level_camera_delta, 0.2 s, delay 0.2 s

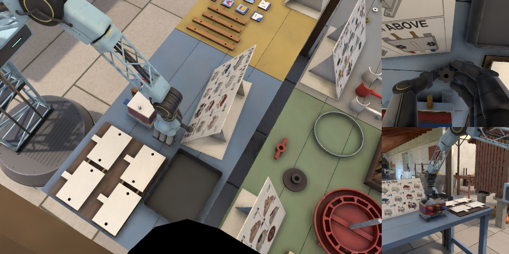R -52 1198 511, 0 100 0, -51 0 -86, 37, tips 0 -29 176, 30 23 177, 0 31 179, -30 23 177. Base. Camera 1222, 3 91 41, 100 -3 0

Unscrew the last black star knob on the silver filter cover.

R497417516500505500517t500490500i500513501m500507499r500513501 B500500500
